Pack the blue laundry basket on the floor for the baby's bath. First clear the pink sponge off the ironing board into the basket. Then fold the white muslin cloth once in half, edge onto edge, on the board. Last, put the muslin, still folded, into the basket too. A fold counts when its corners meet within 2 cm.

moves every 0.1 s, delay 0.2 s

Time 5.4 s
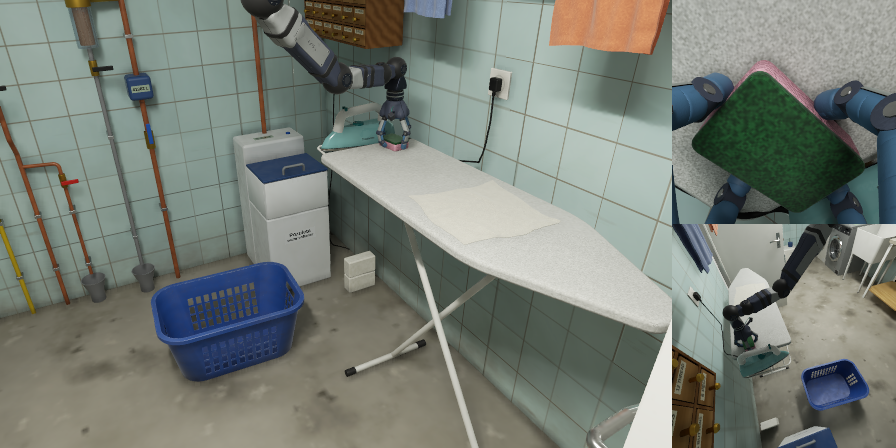C528 R550641670500600500446500584087t500446647i538500646m500549646r462500646e501576624

Rm500487498
hold
hold
R497479494
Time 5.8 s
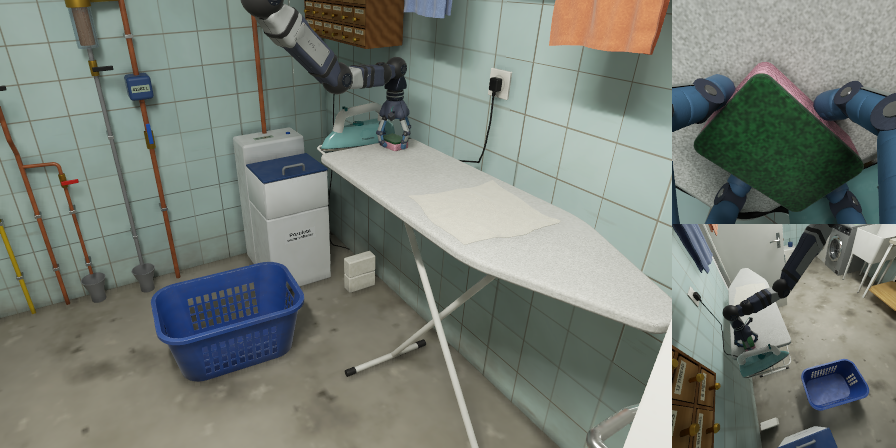C528 R550641670500600500446500584085t500447646i538500646m500549646r462500646e501576624

R494461486
R488468471502501497500
R482485459505502494500
R478497452507502492500
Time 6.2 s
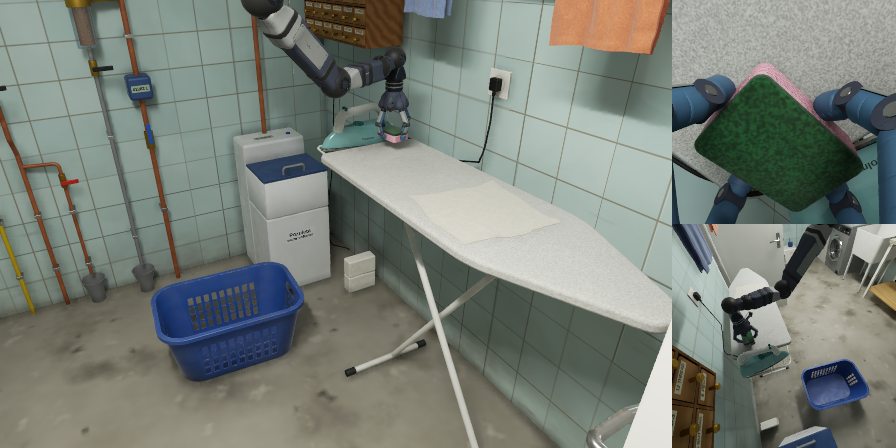C528 R548630665502600502446500584085t500447646i537500646m500548646r463500646e498582619

R479500453508502490500
R478501451506502491500
R477501449504503493500
R477501449502503495500
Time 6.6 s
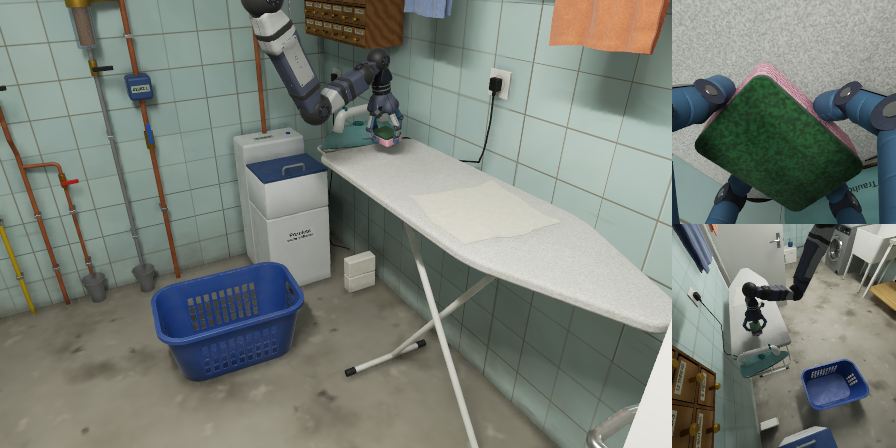C528 R540629647514598511448498586085t500447646i537500646m500548646r463500646e485593605

R477502448500503496500
R478501449498503497500
R477501449498503498500
R478501450497503499500
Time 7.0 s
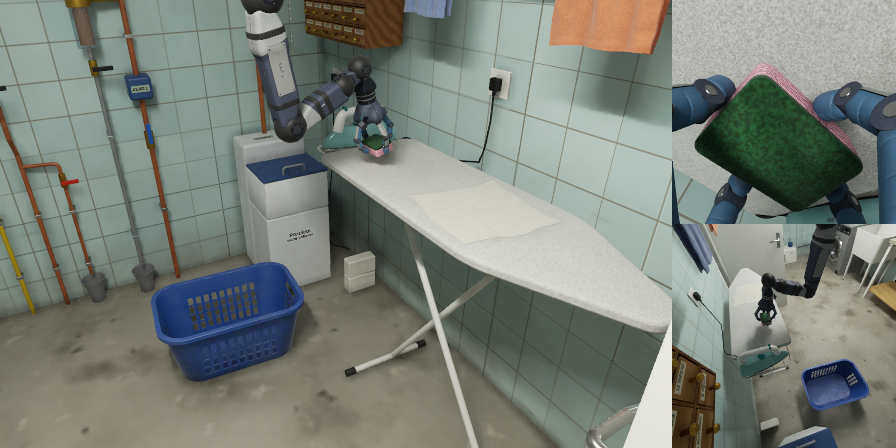C528 R530629625522597513452499588085t500447646i537500646m500548646r463500646e468601589

R478501449496503500500
R478501449495503500500
R477501449495503500500
R478502450494503501500
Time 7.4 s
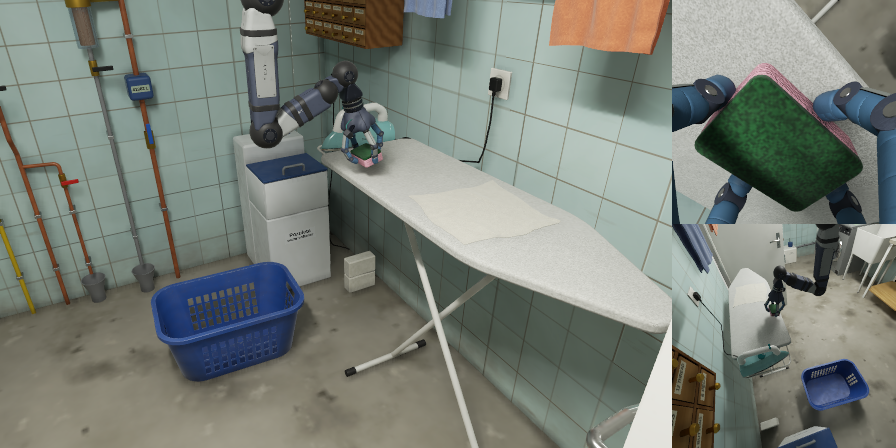C528 R520629601524597508456504590085t500447646i537500646m500548646r463500646e448601579

R478505450494504502500
R477512453494504504500
R476521458495503507500
R477533467497503511500
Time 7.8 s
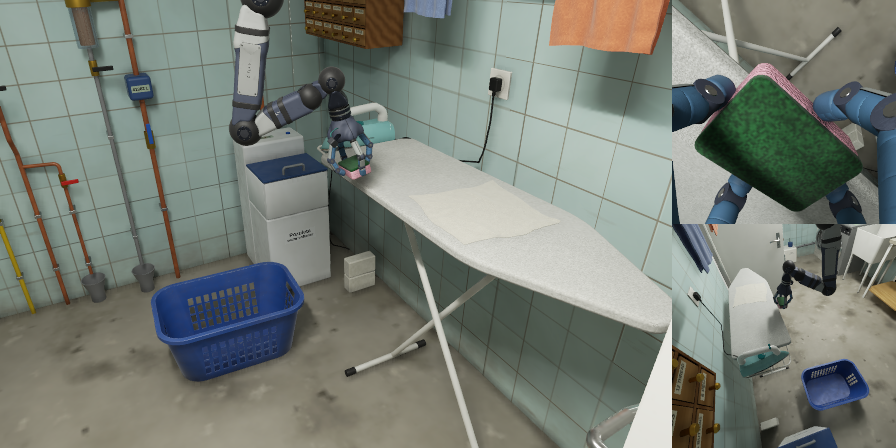C528 R510632580521598500460508591085t500447646i537500646m500548646r463500646e436599583

R479543478500503514500
R482550490501503513500
R486549499501502509500
R490531502500501505500
